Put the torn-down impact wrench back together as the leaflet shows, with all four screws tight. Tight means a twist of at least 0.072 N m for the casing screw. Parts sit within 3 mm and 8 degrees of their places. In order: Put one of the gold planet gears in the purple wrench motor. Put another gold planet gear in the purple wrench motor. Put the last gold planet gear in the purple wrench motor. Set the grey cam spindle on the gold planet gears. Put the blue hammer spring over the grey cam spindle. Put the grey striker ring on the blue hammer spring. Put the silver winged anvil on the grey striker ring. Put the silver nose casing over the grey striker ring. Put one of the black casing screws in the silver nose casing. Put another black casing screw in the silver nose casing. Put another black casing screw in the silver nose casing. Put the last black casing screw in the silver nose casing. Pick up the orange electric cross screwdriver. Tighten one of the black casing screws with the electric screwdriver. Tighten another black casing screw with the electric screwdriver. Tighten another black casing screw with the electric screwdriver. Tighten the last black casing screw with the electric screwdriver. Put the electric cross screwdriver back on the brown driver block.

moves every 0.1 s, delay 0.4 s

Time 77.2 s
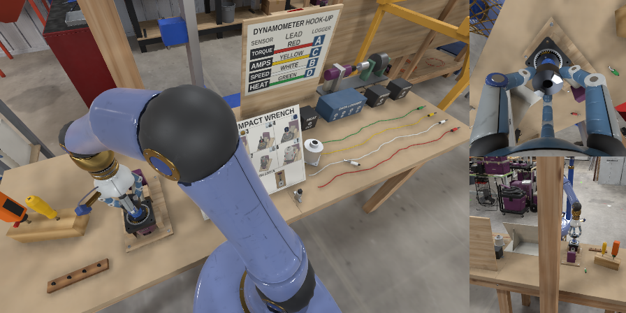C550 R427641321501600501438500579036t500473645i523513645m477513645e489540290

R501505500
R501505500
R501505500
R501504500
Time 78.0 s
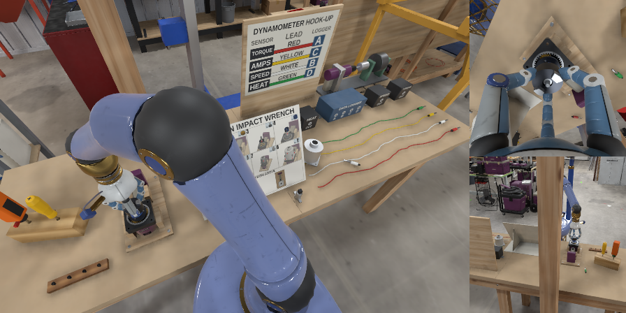C550 R427646321501600501438500579037t500473645i523513646m478513646e488541291

hold
hold
hold
R500499500
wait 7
Rt500517494i478488490m521487490
Rt500506498i492496497m508495497
Rt500499500i501500500m500501500
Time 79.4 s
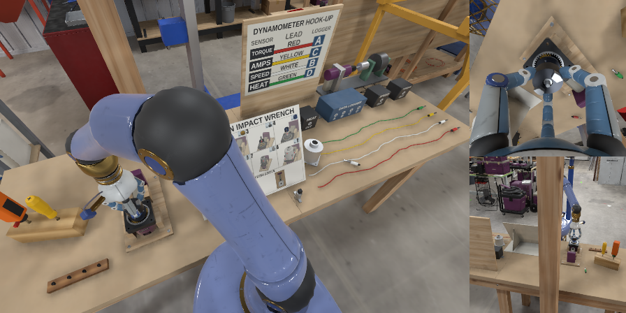C550 R427646321501600501438500579042t500470646i525515646m476514646e488541291

Rt500499500i501501500m499501500
Rt500499500i501501500m499501500
Rt500498500i501501500m499501500
Rt500494500i505503500m494503500
Rt500493500i506503500m493504500
Rt500496500i505503500m494503500
Ri502501500
hold
R500498500
R500494500
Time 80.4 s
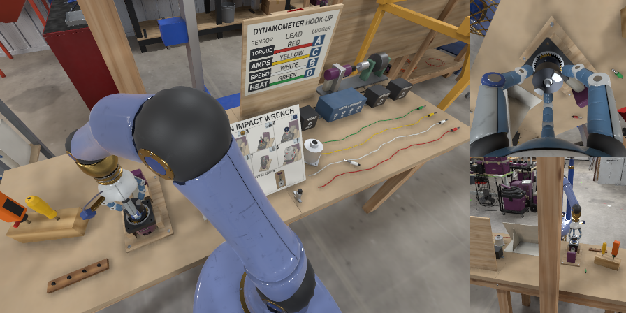C550 R427646321501600501438500579055t500463647i531518647m470518647e488541291

R500485501
R500478500
R500483500
hold
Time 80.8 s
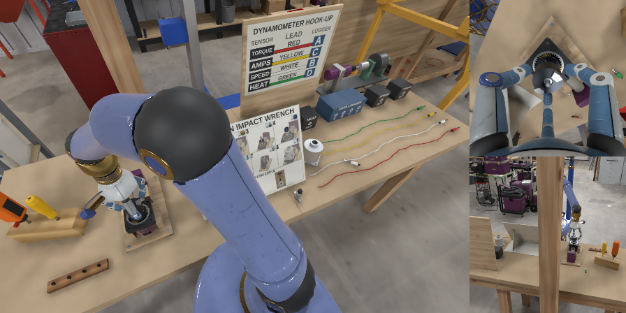C550 R427645321501600501438500579060t500462647i533519647m467519647e488541291

hold
hold
R512494495500501500500
R525489490t500503500i497499500m503498500
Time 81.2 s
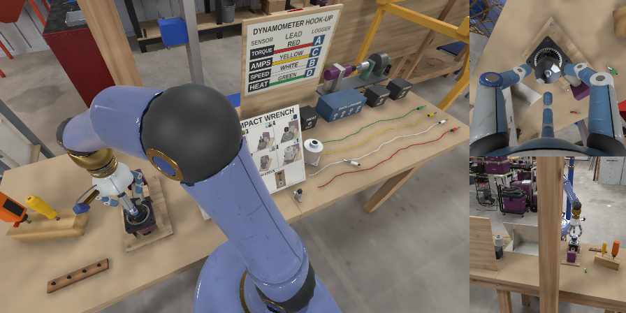C550 R427639322501600501438500579060t500462647i533519647m467519647e490540290

R539482486500501500500t500508500i492496500m507496500
R550478485500502500500t500502499i497498499m503498499
R559482490500503499500t500509497i488493496m512493496
R564489497500504499500t500503500i497498500m503498500
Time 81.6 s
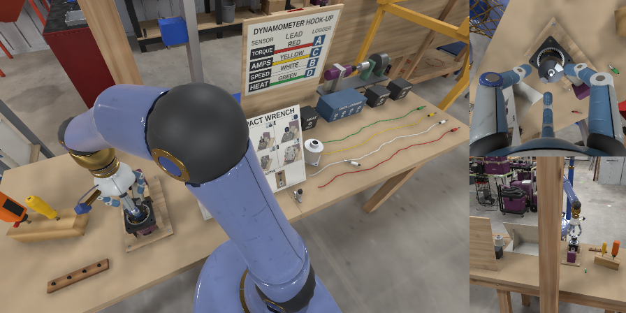C550 R431637320501600501439500579060t500462647i533519647m467519647e492539289

R566496506500504499500i497499501m503498501
R567499511500504499500t500501502i500500502m500500502
R569500514499504498500t500503500i495497499m505497499
R569499515500505498500t500513496i484490493m516491493
